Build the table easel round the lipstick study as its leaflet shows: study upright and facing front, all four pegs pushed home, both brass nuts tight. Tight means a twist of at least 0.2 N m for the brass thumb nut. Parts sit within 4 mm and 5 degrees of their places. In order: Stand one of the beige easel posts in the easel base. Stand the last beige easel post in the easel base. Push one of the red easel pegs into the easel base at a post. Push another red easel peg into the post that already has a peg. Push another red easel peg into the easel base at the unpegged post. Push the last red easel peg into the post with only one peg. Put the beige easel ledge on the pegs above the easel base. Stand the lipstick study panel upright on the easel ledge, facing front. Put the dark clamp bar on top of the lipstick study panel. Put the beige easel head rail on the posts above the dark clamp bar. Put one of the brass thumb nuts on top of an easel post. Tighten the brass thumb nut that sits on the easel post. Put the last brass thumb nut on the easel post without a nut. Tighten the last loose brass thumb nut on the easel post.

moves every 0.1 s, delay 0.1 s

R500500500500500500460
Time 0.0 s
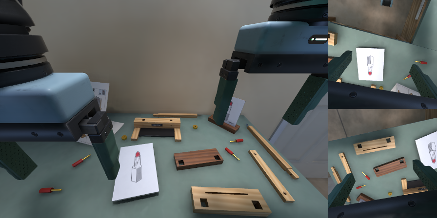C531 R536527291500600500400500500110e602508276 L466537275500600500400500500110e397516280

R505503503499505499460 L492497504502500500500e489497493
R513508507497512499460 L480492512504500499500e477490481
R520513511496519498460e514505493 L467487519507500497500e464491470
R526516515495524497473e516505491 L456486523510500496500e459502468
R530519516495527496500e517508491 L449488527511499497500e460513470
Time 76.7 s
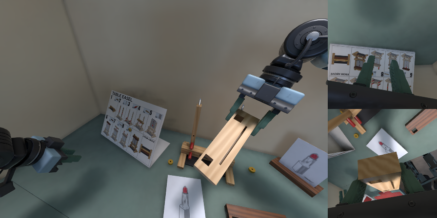C531 R552549317462592492566521428058e622516265 L417589321516582555416482551030e356561236

R506478522493527511500e504506499
R508482522493527511500e505507498
R509487521492526511500e506504494 L500500500
R511490520492526512500
R513495519492526511500
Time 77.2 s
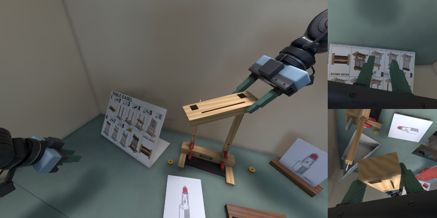C531 R556538331441581507511517402058e625518262 L417590321516582555416482551030e356561236

R517501519491525509500
R518508518492521507500
R516514515494516505500
R512518510496511503500
R507519505498507501500
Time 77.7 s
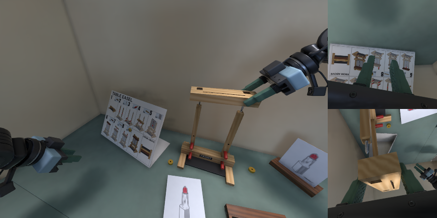C531 R565542340437574521470502405058e628522260 L417590321516582555416482551030e356561236

R504519502
R502517500
R500510499500500501500
hold
R500499500
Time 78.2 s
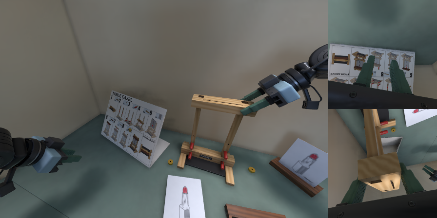C531 R566551341438575523466500406058e630525259 L417590321516582555416482551030e356561236

R500499500
hold
R499500499
R499500498
R500502498500500501500
R500503499
R500504500
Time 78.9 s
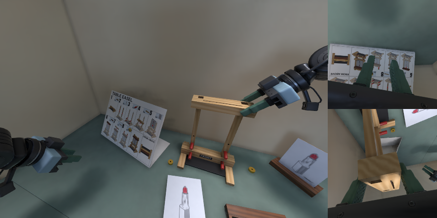C531 R566552341437574523466500406058e630526258 L417590321516582555416482551030e356561236

R500505500
R501505500
R501505500
R501505500
R500503500
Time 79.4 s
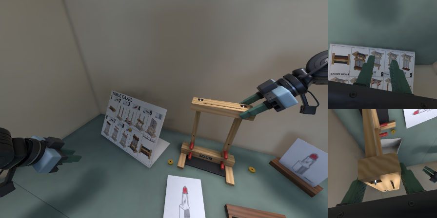C531 R566554341437574523466500406058e631527258 L417590321516582555416482551030e356561236

hold
hold
R499508500
R499517500501500501500e502503498
R500523499
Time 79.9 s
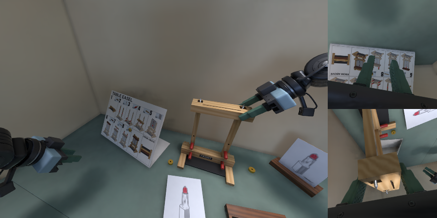C531 R566558341437574523466500406058e631528258 L417590321516582555416482551030e356561236

R501525499
R501530499
R501532499
R501532500
R500531500
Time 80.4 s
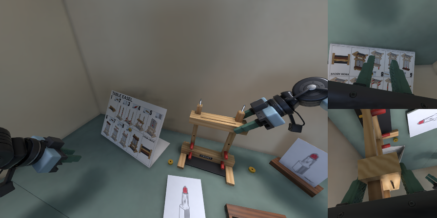C531 R566574340437574523466500406058e633534257 L417589321516582555416482551030e356560236

R500531499
R500530499
R500529500
R499528501
R499527501
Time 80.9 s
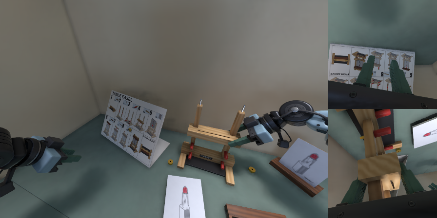C531 R566591340437574523466500406058e633540258 L417589321516582555416482551030e356560236

R499526500e498505504
R499521499e498505504
R500514500
R500510499
R500505500
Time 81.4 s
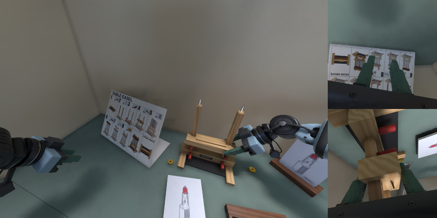C531 R566603341437574523466500406058e632542260 L417589321516582555416482551030e356560236

R500503499
hold
hold
hold
R499500500499500500516
hold
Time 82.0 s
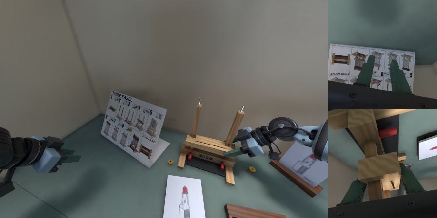C531 R566604340437574523466500406058e632543260 L417589321516582555416482551030e356560236

hold
hold
R502499500
R506493498
R512486495
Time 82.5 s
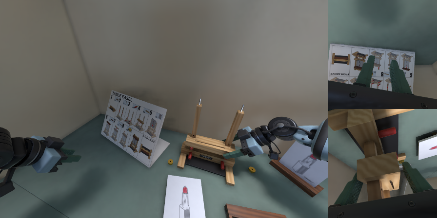C531 R566604340437574523466500406074e632543260 L417589321516582555416482551030e356560236

R520481491500501499500
R528478489499503498500
R537475488497506497500
R544474488495509495500
R551477489493512493500
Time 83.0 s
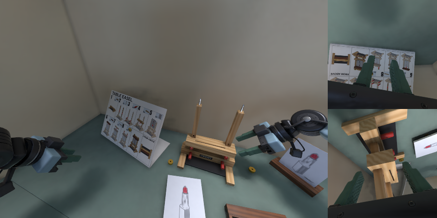C531 R582591335442577525459499409074e638539247 L417589321516582555416482551030e356560236

R556479491491514491500
R557480492489515490500e503491488
R557480493488516489500e500487495
R557483494486517488500
R557488494485518487500
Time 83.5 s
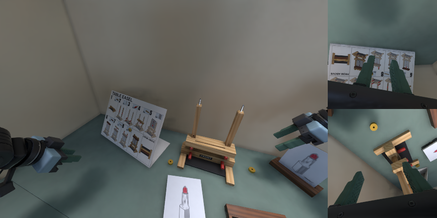C531 R612580330463590523435492425074e640535242 L417589321516582555416482551030e356561236

R557492495485518486500
R555497495485518486500
R547503496487516487500
R537508497489513489500
R525511498492509492500
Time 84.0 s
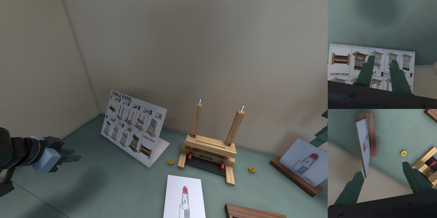C531 R639577327488599507414493450074e637531247 L417589321516582555416482551030e356560236

R515512499495505494500
R507508499
R502503500499501499500
hold
hold
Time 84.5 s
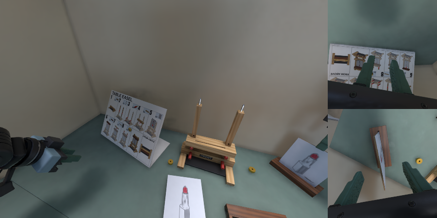C531 R647582327497600499409497459074e635531251 L417589321516582555416482551030e356560236

R500505501500501500460
R501510501500503500460
R501515501500504500460
R502518502500503500461
R501519501e500503501
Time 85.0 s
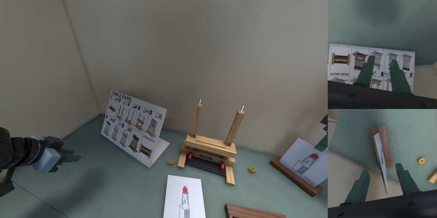C531 R647587327497600498407497463035e635533252 L417589321516582555416482551030e356560236

R499518500e501503500
R499515500e501504500
R500511500e500502500
R501506500
hold
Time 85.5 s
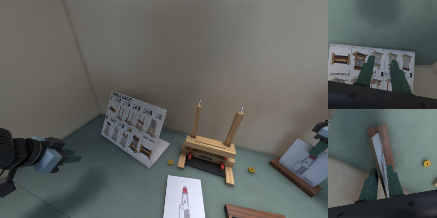C531 R647596327497600498407497463017e635535252 L417590321516582555416482551030e356561236

hold
hold
R500500500500500500482
hold
hold
hold
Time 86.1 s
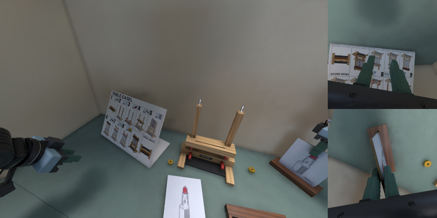C531 R647595327497600499407497463003e635535252 L417590321516582555416482551030e356561236

R500499500
R500494500
R499488500
R499484501
R498480502
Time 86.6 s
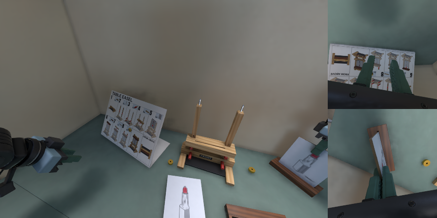C531 R647592327497600499407497463003e635533252 L417590321516582555416482551030e356561236

R492476503500497502500
R486473504501494503500
R478470505502490504500
R470469506502486505500
R464469506502483506500
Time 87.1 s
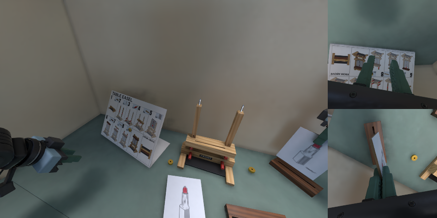C531 R639578330492600500413493452003e634529253 L417590321516582555416482551030e356561236

R459470505503481507500
R456472502503479508500
R456475497503479507500e497491500
R454479492504479506500e499491498
R453482488504479506500
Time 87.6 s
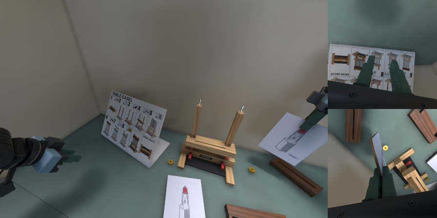C531 R616562330480598501438488423003e632524254 L417590321516582555416482551030e356561236

R454487484504479505500
R454491482504479503500
R453495482505480501500
R452498485504482499500
R451501493503486496500e490489512
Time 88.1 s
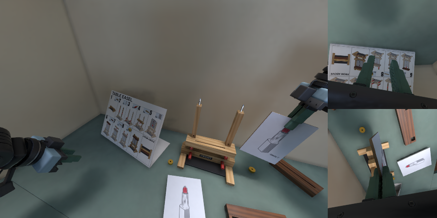C531 R592557322475597500470492405003e633523252 L417589321516582555416482551030e356561236

R451503502503491494500e483484520
R453501512502497492500e474481528
R457499522500503492500e466482534
R462496530499507492500e459482536
R466496534499509493500e456484534
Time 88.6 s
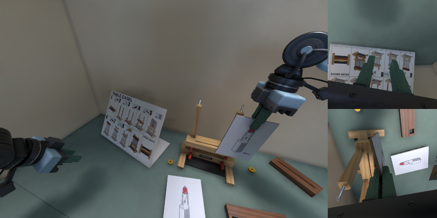C531 R564557327489599500481498402003e616513270 L417590321516582555416482551030e356561236

R471498532500509494500
R477500528500508495500
R484504521500506496500
R489508514500504497500
R494510507
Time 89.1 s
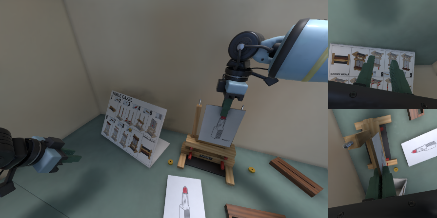C531 R551558342499600499467499406003e598510282 L417590321516582555416482551030e356561236

R498510503
R500507501
hold
hold
hold
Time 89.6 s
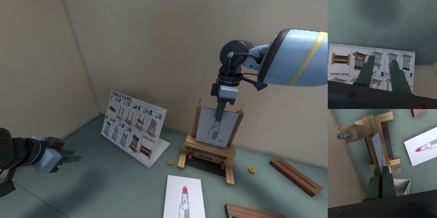C531 R550561343500600500466500406003e597512282 L417590321516582555416482551030e356561236

hold
R500500500
R500502500501500499500
R500504500
R500505500500500500500
R500505500
R500505500
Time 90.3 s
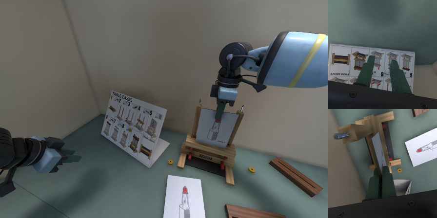C531 R550563343500600500466500406003e598512282 L417590321516582555416482551030e356561236

R500505499
R501506499
R501506500
R500506500
R500505499
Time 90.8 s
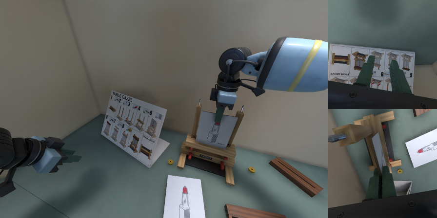C531 R550566343500600500466500406003e598514283 L417590321516582555416482551030e356561236

R501505499
R501504500
R500503500
hold
hold
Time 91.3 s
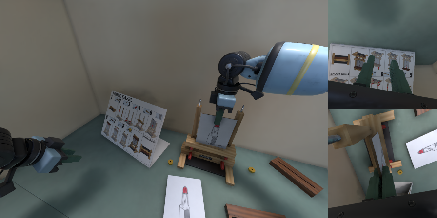C531 R550568343500600500466500406003e599515283 L417590321516582555416482551030e356561236

R501500500500500500540
R501500500500500500540
R500500500500500500540
R500500500500500500540
R500500500500500500540
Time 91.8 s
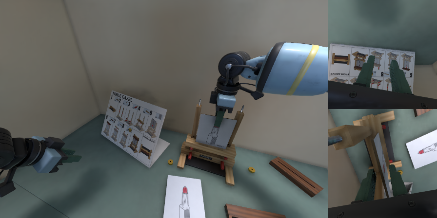C531 R550568343500600500466500406040e599515283 L417590321516582555416482551030e356561236

R500500500500500500540
R500500500500500500538
hold
hold
hold
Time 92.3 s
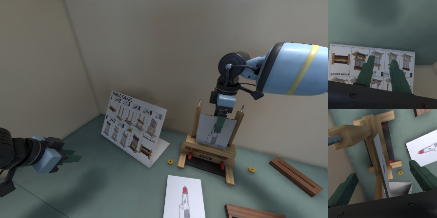C531 R550568343500600500466500406100e599515283 L417590321516582555416482551030e356561236

hold
R500494501
R500485501
R499477498500499501500
R499471493501497503500
R500470484502495506500
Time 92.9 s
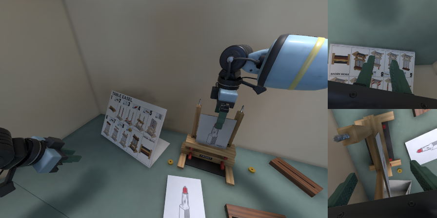C531 R550561342499600501467500406100e599511281 L417590321516582555416482551030e356561236

R502473472502492508500
R503482461503489511500e536498472
R504493455502487512500
R508509452501487510500
R512525453500488508500
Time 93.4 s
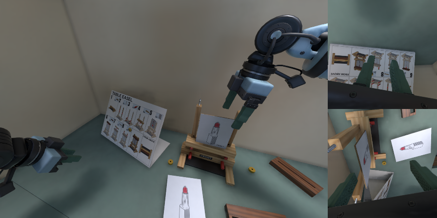C531 R551551326483598504483501401100e614511270 L417590321516582555416482551030e356561236

R515539456499490506500
R517547461499493504500
R518551466500496501500e525526472
R518553470500497499500
R519553475500499497500
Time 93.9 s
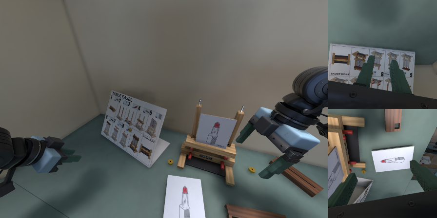C531 R560575301474596501499501400100e635529250 L417590321516582555416482551030e356561236

R521555479500502495500
R522554482500505492500
R523552483500507489500
R521548485499507488500
R519543487498507489500e501508502
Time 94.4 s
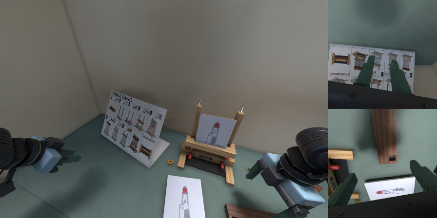C531 R571602291485599502493501400100e640539243 L417590321516582555416482551030e356561236

R515536491498507491500e498505506
R509528495499505494500e497504508
R505517498499503496500
R502506500
hold
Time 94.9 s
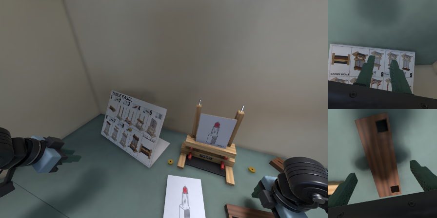C531 R578620287500600500483500401100e639542246 L417589321516582555416482551030e356560236

hold
R499505499500500500474
R498511499
R498516499e499510503
R499517500
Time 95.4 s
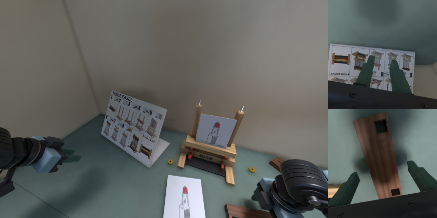C531 R578623287500600500483500401077e639544247 L417589321516582555416482551030e356560236

R499517499
R499516500
R499513501
R500509500
R500504501
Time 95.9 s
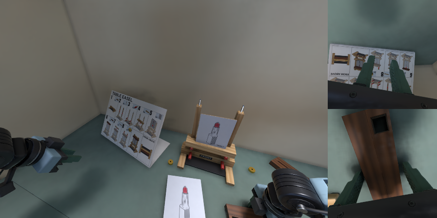C531 R577632287500600500483500401074e638547250 L417590321516582555416482551030e356561236

hold
hold
hold
R500500499500500500460
R500500499500500500460
R500500500500500500460
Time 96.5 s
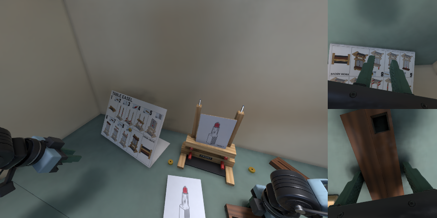C531 R577632287500600500483500401062e637547250 L417590321516582555416482551030e356561236

R500500500500500500460
R500500500500500500490
R500500500500500500490
R500495500500499500490
R500486501
R502475503501497499500
